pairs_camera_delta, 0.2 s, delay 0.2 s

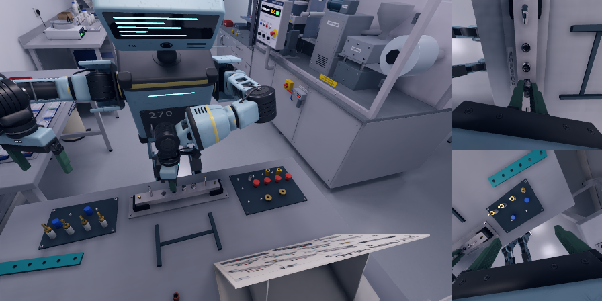R -503 46 603, -5 78 63, -100 -7 1, 110. L -183 123 756, -6 77 63, 5 64 -77, 14. Base. Camera 657, 6 -77 -63

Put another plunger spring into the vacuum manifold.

R: position x=+0 y=+0 z=+0 | L: position x=-2 y=+13 z=+10 grip=-14
